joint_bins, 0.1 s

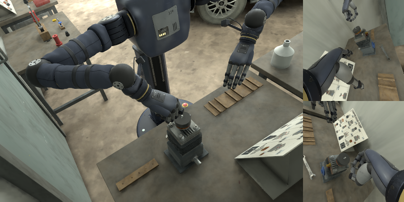R joints 105 73 -97 117 99 -56 -2, 486 -249 296, 2 2 -100, 71 71 3, 2, tips 18 34 106, 19 58 108, 7 44 65, -10 41 58, -21 41 52. L joints 86 57 -87 126 84 -43 9, 440 75 248, 3 -19 -98, -47 87 -18, 96, tips 15 14 122, 21 -109 123, 4 -109 124, -13 -109 121, -28 -107 100. Torso joints 689. Base. Camera 896 -456 894, -63 25 -74, 52 84 -16

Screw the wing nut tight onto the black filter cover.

133 121 121 128 127 132 132 0 128 128 128 128 128 128 128 128 128 128 128 128 128 128 128 127 128 128 128 127 129 128 255 128 128 128 128 128 128 128 128 128 128 128 128 128 128 128 129 128 128 128
